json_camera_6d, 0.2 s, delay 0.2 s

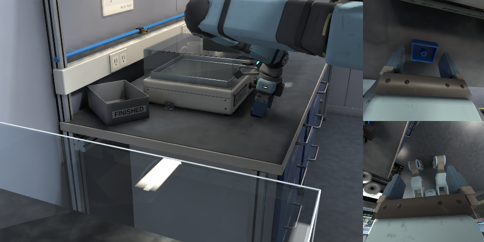R 481 -232 1175, 0 92 39, 93 -14 33, 94. L 262 -43 1305, -14 88 45, 42 -36 83, 77. Camera 499, 0 -92 -39
{"right": {"position": [0.481, -0.232, 1.175], "rotation": [-0.360, -0.365, 0.858, 0.933, -0.144, 0.330], "gripper": 0.094}, "left": {"position": [0.262, -0.043, 1.305], "rotation": [-0.896, -0.306, 0.323, 0.422, -0.356, 0.834], "gripper": 0.077}}

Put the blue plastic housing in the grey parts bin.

{"right": {"position": [0.482, -0.232, 1.175], "rotation": [-0.360, -0.365, 0.858, 0.933, -0.144, 0.330], "gripper": 0.094}, "left": {"position": [0.262, -0.043, 1.305], "rotation": [-0.896, -0.306, 0.323, 0.422, -0.357, 0.833], "gripper": 0.037}}
